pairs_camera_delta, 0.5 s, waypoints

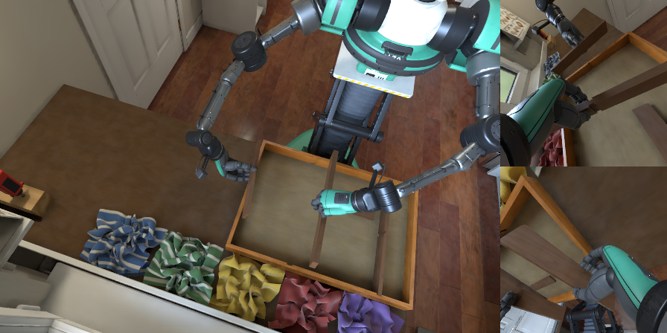R -2 24 1006, 94 23 27, -34 45 82, 44, tips 14 14 124, 21 73 126, 4 73 125, -13 70 121, -27 68 109. L 233 128 944, -7 47 88, 97 25 -6, 10, tips 13 -35 124, 22 -60 125, 7 -60 125, -10 -43 56, -22 -42 51. Base. Camera 1764, 7 -47 -88

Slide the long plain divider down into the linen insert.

R: position x=+1 y=+3 z=-3 rotation rx=-1.9 ry=+14.6 rz=+2.7 grip=-15 thumb thumb_x=+2 thumb_y=+33 thumb_z=-8 index index_x=+0 index_y=-18 index_z=-4 middle middle_x=+1 middle_y=-11 middle_z=-3 ring ring_x=+0 ring_y=-2 ring_z=-1 little little_x=+0 little_y=+0 little_z=+0 | L: position x=-34 y=-10 z=+16 rotation rx=-0.1 ry=+1.1 rz=+2.0 grip=-10 thumb thumb_x=+3 thumb_y=-30 thumb_z=-14 index index_x=-2 index_y=+16 index_z=-7 middle middle_x=-1 middle_y=+13 middle_z=-6 ring ring_x=+0 ring_y=+0 ring_z=+0 little little_x=+1 little_y=+1 little_z=+0 | base forward=+0 left=+0 turn_left=+0.0
